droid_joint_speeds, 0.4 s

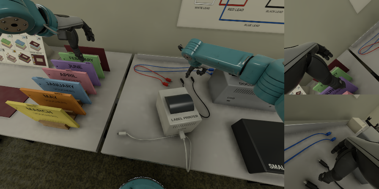R joints 93 25 -94 61 50 -89 121, 682 -297 45, 14 3 -99, 21 -98 0, 49, tips 15 3 124, 15 90 126, 6 43 74. L joints 106 56 -76 119 57 -72 56, 583 202 268, 26 -4 -97, -95 17 -26, 80, tips 15 1 125, 21 -94 125, 4 -94 125. Torso joints 198. Base. Head 0 52. Camera 191 0 493, 62 0 -79, 0 -100 0

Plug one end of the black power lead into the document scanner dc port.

[-0.03, -0.02, 0.00, -0.05, -0.01, 0.02, 0.02, 0.64, 0.000, 0.024, -0.032, 0.000, -0.030, -0.042, 0.000, 0.000, 0.000, 0.00, 0.00, 0.00, 0.00, 0.00, 0.00, 0.00, 0.16, 0.000, 0.000, 0.000, 0.000, 0.000, 0.000, 0.000, 0.000, 0.000, 0.000, 0.000, 0.000, 0.000, 0.00, 0.00]
